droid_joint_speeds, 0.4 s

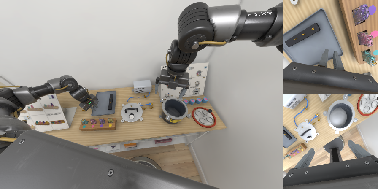R joints 115 6 -98 105 -79 23 -171, 456 -34 1134, 0 0 -100, 0 -100 0, 110. L joints 46 70 -63 105 -71 -18 9, 418 471 853, 11 -5 -99, -94 31 -12, 17. Torso joints 799. Base. Camera 125 19 1491, 62 16 -77, 25 -97 0

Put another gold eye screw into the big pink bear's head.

[-0.01, 0.00, -0.01, 0.01, 0.01, -0.02, 0.01, 0.00, 0.33, -0.39, -0.23, -0.57, -0.08, 0.07, 1.65, 0.85, 0.007, 0.000, 0.000, 0.000]
